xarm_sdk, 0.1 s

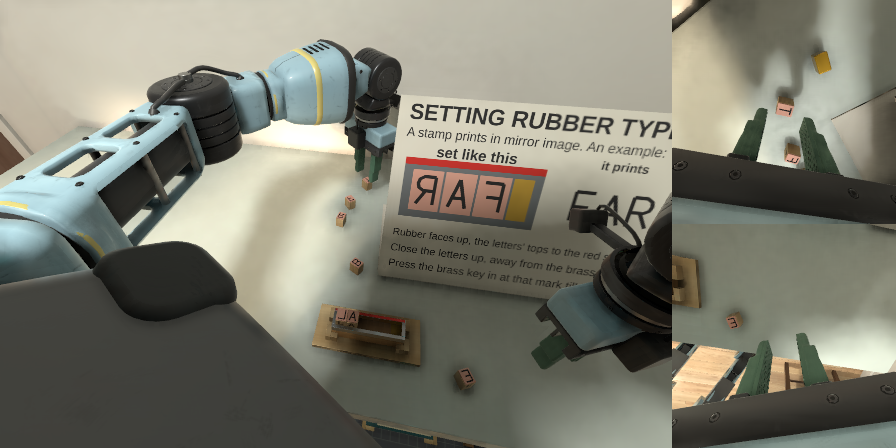R 462 -48 906, 0 0 -100, 81 -58 0, 29. L 652 375 852, 0 0 -100, -21 -98 0, 38. Base. Head 42 46. Camera 192 54 1257, 52 46 -72, 67 -74 0
right.set_servo_cartesian([462.2, -47.5, 906.1, -180.0, -0.2, 54.6])
right.set_gripper_position(224)
left.set_servo_cartesian([652.2, 375.2, 851.5, 180.0, -0.1, -12.3])
left.set_gripper_position(293)
base.move(0.0, 0.0, 0.0)
head.move(42.0, 46.0)

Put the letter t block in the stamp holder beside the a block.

right.set_gripper_position(220)
left.set_servo_cartesian([653.6, 373.7, 838.1, 180.0, -0.1, -12.8])
